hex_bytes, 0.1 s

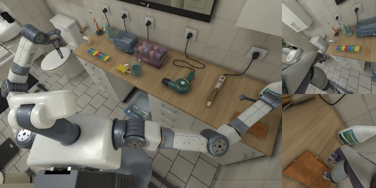R 558 857 322, 4 93 -37, 58 28 77, 18, tips 15 24 124, 15 70 125, 7 44 74, -10 40 66, -21 39 59. L -576 567 706, 0 100 0, 21 0 -98, 96, tips 15 12 123, 21 -106 124, 4 -106 125, -13 -107 122, -28 -104 102. Base. Camera 1756, -11 85 51, 99 13 0

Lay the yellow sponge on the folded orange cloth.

8987FD7A07A88047E67B17FF79C8007FA85E800800800800800800800800800800800800800800800800000800800800800800800800800800800800800800800800800800800
